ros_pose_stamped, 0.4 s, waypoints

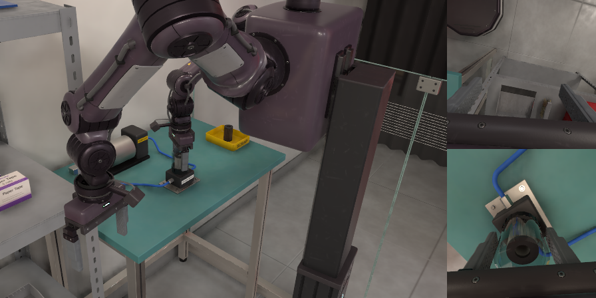R 466 -156 86, 0 -1 -100, 82 -57 0, 68. L 239 440 257, 0 0 -100, 0 100 0, 110. Base. Camera -259 899 831, 41 -78 -47, -87 -50 6
right_pose: {position: {x: 0.4663, y: -0.1559, z: 0.0857}, orientation: {x: 0.886, y: 0.464, z: -0.001, w: 0.003}}
right_gripper: {position: 0.0681}
left_pose: {position: {x: 0.2395, y: 0.4403, z: 0.2568}, orientation: {x: 0.000, y: -1.000, z: 0.001, w: 0.001}}
left_gripper: {position: 0.1100}
base: {forward: 0.0000, left: 0.0000, turn_left: 0.000}

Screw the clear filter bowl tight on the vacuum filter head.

right_pose: {position: {x: 0.4659, y: -0.1565, z: 0.0858}, orientation: {x: 0.777, y: 0.630, z: -0.003, w: 0.000}}
right_gripper: {position: 0.0491}
left_pose: {position: {x: 0.2392, y: 0.4398, z: 0.2572}, orientation: {x: 0.000, y: -1.000, z: 0.000, w: 0.001}}
